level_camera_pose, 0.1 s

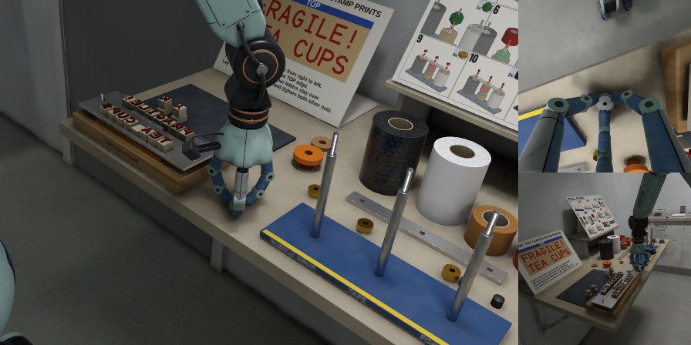R 30 571 762, 0 100 0, 1 0 100, 21, tips 0 -18 146, 17 10 146, -16 9 145. Base. Camera 589, 6 56 83, 99 -11 0
R507643441500600500501500600021t500500500i500500500m500500500 B500500500

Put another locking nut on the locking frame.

R507641441500600500500500600006t500508496i489494495m510494495
